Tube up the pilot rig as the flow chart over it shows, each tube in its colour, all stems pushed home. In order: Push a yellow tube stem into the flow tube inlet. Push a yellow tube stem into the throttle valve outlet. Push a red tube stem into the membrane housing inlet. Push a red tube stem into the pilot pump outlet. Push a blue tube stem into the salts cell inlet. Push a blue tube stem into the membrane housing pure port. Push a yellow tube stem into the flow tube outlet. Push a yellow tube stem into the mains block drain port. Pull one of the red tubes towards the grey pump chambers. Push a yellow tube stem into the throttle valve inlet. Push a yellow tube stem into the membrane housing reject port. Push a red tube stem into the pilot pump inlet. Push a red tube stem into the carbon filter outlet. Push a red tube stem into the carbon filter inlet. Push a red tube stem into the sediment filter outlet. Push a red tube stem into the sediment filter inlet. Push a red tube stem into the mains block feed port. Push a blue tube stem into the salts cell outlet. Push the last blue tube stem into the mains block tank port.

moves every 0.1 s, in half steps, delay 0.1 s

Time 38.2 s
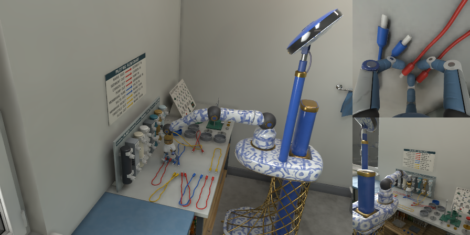C526 R497793684504600502402504517029t500478633i519511633m481511632e566694670

hold
R502504501500498500500t500505500i495497500m504498500
R502508499
R502510499t500505500m504498500
R502510499t500504500i496498501m504498500
Rt500499500i501501501m504498501
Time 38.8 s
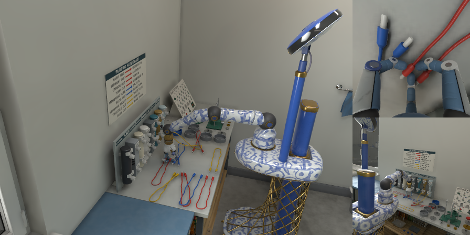C526 R497794683504600502401504516020t500482633i515509632m484509632e566694670

Rt500504497i495496497m506497497
R501508502t500514490i483489486m517490486
Rt500522483i474485475m525485474
R500502500t500523482i474484473m524485473
R500498500t500523483i478484478m519485479
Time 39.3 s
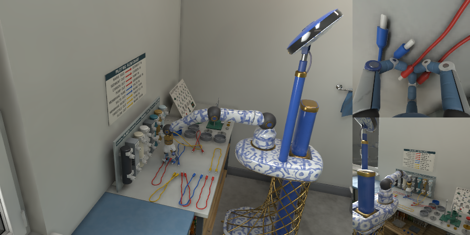C526 R497794684504600502401504516009t500483631i508507628m494507627e566695670

R500480500t500523483
R500458500t500523484i479485480m519486481
R500426500501496502500t500521486i482486483m516487484
R498404494501486504500t500519487i483487485m514488486
R497412476505454515500t500520486i482486483m516487484
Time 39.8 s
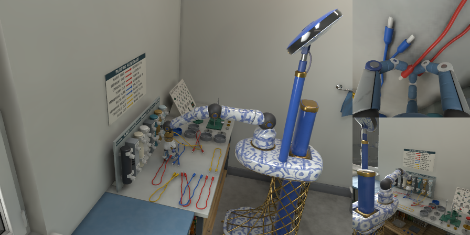C526 R497785684504600502401503515008t500484632i507508629m495507628e567687669

R496436459509422524500
R495458449517404528500
R493474448523400528500t500522483i480485479m518485480
R491482449531402526500t500524480i478484475m520484476
R491484450537406524500t500525479i477483474m521484475
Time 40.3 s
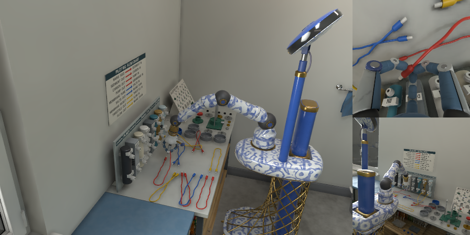C526 R495770673479597508416486448008t500484633i507508629m495507629e576664663

R487486450543406525500
R478496454547412523500
R455524476536436516500
R436550496524464509500
R438554510510484505500
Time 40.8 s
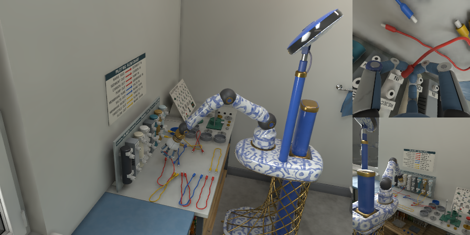C526 R488768662450586514481505402008t500484633i507508629m495507629e580661653

R457540511
R478520509
hold
Rt500522483i479485479m518485480
Rt500519486i483487484m515487485
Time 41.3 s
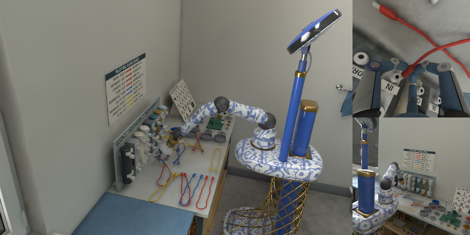C526 R478777663447584514489509401008t500484633i507508629m495507629e573672655

hold
R494500502498500494500
R487500504498500486500
R483502507495502485500
R485502507495500485500
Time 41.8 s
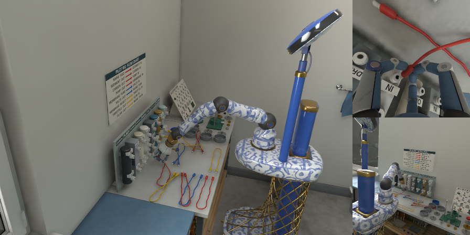C526 R477777664451586514489509401008t500484633i507508629m495507629e572674658

R487500504
R487500504
R487498504498500501500
R489498503
R492494502
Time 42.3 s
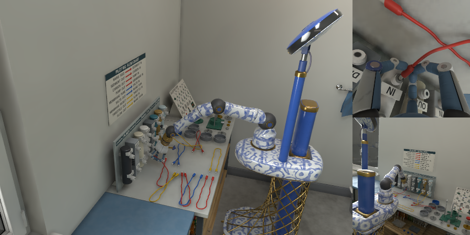C526 R473778665457590512489508401008t500484633i507508629m495507629e569679663

R494486502t500520485i482486482m516487483
R492478502499506502500t500523483i479485479m518485480
R489472503497510503500t500525480i477483475m520484476
R478474503495512504500t500525478i476483473m520483474
R470482503495512504500m520484474
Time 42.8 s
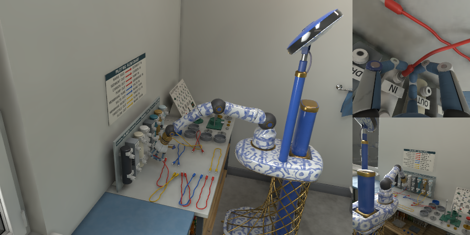C526 R473775665458590512485506401008t500484633i508507630m495507629e570679663

R468492505t500525478
R466492506499502502500
R468492505
hold
Ri475484474m519484475
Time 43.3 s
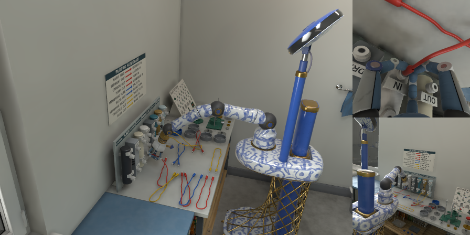C526 R470775665459590512479503402007t500484633i508507629m496507629e568683664

hold
R480490502t500520485i480487482m516487483
R491492499t500507496i492495495m506495495
R505490496t500499500i499500500m500501500
R509486495i501500500m499501500
